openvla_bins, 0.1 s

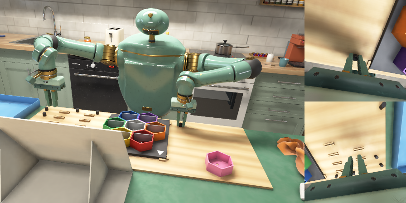R -426 9 899, -6 90 42, -99 -11 8, 15. L 134 103 990, -6 90 42, -99 -11 9, 15. Base. Camera 531, 6 -90 -42

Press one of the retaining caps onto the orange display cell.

128 128 128 128 128 128 34 128 125 126 128 128 128 0 128 128 128
